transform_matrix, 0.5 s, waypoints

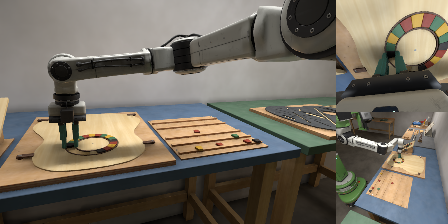R 826 319 22, 0 1 -100, -7 -100 -1, 22. Base. Camera 167 315 295, 87 -42 -27, -43 -90 4
matrix: 0.997 -0.074 0.004 0.826 -0.074 -0.997 0.013 0.319 0.003 -0.013 -1.000 0.022; gripper: 0.022
base: 0.000 0.000 0.000

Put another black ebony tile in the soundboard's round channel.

gripper: 0.035
base: 0.000 0.001 0.000
